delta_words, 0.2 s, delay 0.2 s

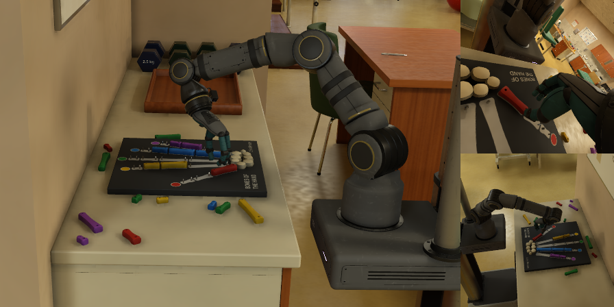R -9 601 1555, 4 100 -5, 62 -6 -78, 29, tips 13 18 104, 18 60 106, 3 60 105. Base. Camera 658, 1 35 94, 100 -4 0

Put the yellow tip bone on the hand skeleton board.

R left 65 up 1 near 64 cw 13 open 1t500499500i500500500m500500500 B500500500
